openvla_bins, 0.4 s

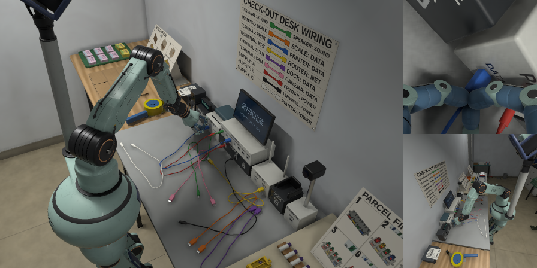R 11 -28 1739, 60 48 65, 64 21 -74, 1, tips 0 -10 133, 6 3 130, -8 6 133. Base. Camera 1112, 0 -77 -63

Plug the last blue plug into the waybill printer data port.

119 126 120 128 129 129 27 128 123 129 133 131 130 121 132 131 128 128 128
